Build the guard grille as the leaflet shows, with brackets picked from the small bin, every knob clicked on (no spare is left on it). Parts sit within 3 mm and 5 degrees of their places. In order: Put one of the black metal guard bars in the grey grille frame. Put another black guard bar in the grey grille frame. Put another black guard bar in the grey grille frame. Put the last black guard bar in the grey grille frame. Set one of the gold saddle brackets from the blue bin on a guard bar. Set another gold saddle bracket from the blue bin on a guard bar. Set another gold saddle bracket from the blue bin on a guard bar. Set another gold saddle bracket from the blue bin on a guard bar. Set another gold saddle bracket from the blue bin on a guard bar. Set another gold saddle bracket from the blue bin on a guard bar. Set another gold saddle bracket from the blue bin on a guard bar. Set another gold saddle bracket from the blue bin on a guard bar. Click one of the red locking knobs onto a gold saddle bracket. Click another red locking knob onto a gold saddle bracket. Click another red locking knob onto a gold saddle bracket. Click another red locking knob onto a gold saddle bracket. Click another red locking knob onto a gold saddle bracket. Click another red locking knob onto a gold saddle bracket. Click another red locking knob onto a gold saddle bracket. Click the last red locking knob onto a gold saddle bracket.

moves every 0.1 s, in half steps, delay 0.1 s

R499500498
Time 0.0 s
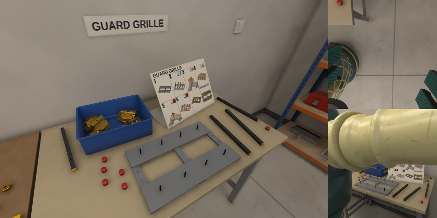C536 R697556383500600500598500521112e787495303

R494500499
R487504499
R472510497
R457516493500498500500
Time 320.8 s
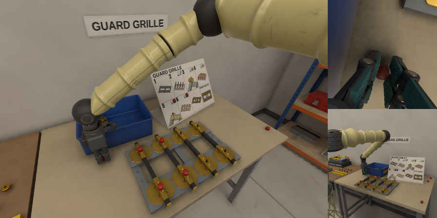C536 R438629345500600500545500410017e535506374

R521432510
R542432516
R559444521
R575460527
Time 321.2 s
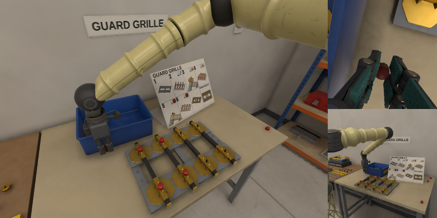C536 R446615348499600500545500410017e547499378

R587480531
R595494531e601506519
R597500532
R597500532
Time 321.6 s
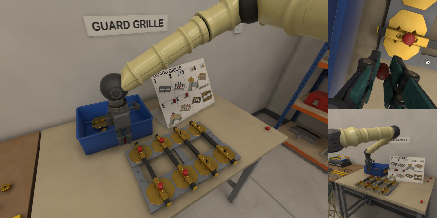C536 R469613356499600500545500410017e569499382

R596498533
R594498534
R592498535e612526496
R591500536
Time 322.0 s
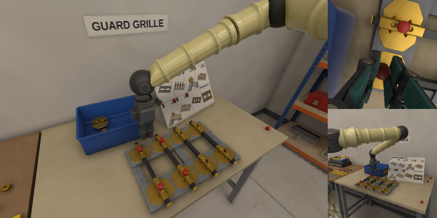C536 R489613364499600500545500410017e594503382

R587500538
R586498537
R585500535
R584500533502500499500
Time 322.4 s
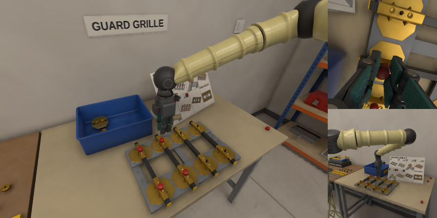C536 R506613371499600499545500411017e617510378

R567504525
R547510517
R532518512
R527520511
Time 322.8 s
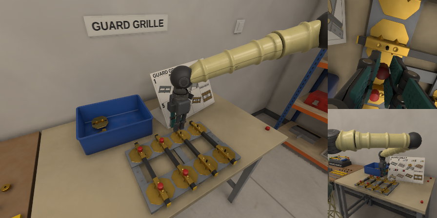C536 R517615376500600500545500410017e630515373

R522518507
R515516505
R507512503
R503508501
